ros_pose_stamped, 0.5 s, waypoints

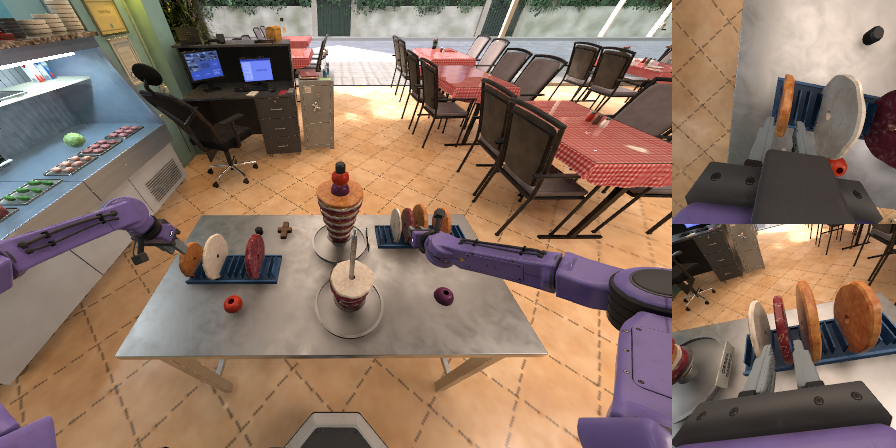R 688 -286 135, 85 1 -53, 1 -100 0, 28. L 586 511 155, 25 0 -97, 1 -100 0, 29. Base. Head 0 45. Camera 133 0 721, 71 0 -70, 0 -100 0
right_pose: {position: {x: 0.6879, y: -0.2862, z: 0.1354}, orientation: {x: -0.875, y: -0.002, z: -0.485, w: 0.003}}
right_gripper: {position: 0.0277}
left_pose: {position: {x: 0.5860, y: 0.5114, z: 0.1552}, orientation: {x: 0.992, y: 0.004, z: 0.128, w: 0.001}}
left_gripper: {position: 0.0286}
base: {forward: 0.0000, left: 0.0000, turn_left: 0.000}
head: {pan: 0.002, tilt: 0.781}

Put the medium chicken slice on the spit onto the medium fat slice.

right_pose: {position: {x: 0.6912, y: -0.2859, z: 0.1298}, orientation: {x: -0.874, y: -0.003, z: -0.486, w: 0.003}}
right_gripper: {position: 0.0287}
left_pose: {position: {x: 0.5855, y: 0.5113, z: 0.1556}, orientation: {x: 0.992, y: 0.004, z: 0.129, w: 0.001}}
